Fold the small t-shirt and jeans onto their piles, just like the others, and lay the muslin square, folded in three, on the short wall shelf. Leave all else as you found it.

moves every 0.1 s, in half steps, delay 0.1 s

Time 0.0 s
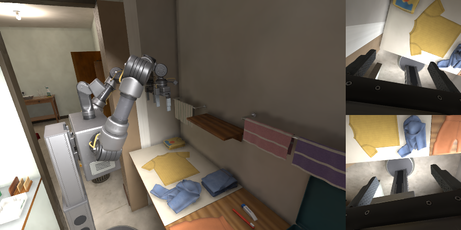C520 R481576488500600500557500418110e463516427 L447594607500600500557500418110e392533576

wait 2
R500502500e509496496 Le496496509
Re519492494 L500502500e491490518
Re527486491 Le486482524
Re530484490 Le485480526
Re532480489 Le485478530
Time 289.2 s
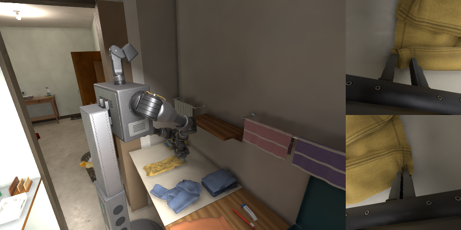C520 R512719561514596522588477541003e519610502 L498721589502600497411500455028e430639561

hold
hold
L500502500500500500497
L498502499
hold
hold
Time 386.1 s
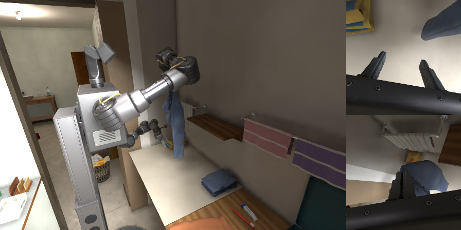C520 R494554547511567574580538454003e514520443 L471687583536593508522500402070e404648531

hold
hold
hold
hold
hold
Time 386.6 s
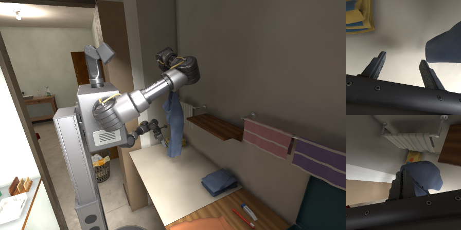C520 R494554547511567574580538454003e514520443 L471687583536593508522500402070e404648531

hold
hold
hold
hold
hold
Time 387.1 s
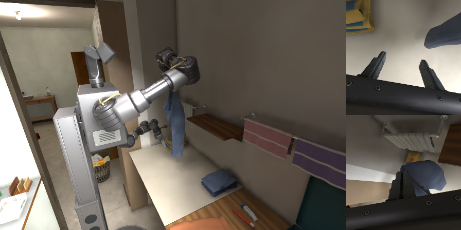C520 R494554547511567574580538454003e514520443 L471687583536593508522500402070e404648531

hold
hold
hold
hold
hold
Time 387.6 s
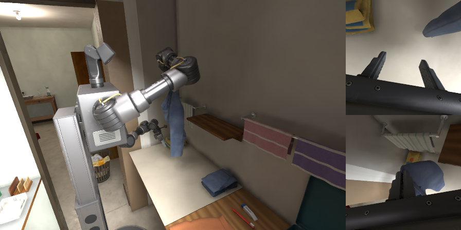C520 R494554547511567574580538454003e514520443 L471687583536593508522500402070e404648531

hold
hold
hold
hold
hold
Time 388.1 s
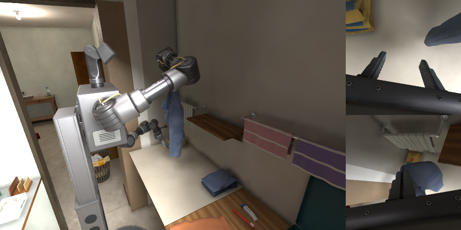C520 R494554547511567574580538454003e514520443 L471687583536593508522500402070e404648531

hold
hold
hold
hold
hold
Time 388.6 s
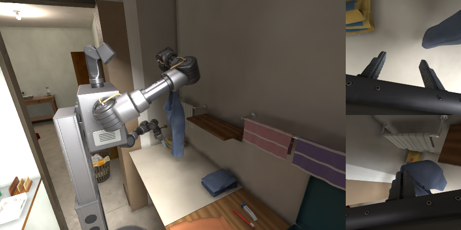C520 R494554547511567574580538454003e514520443 L471687583536593508522500402070e404648531

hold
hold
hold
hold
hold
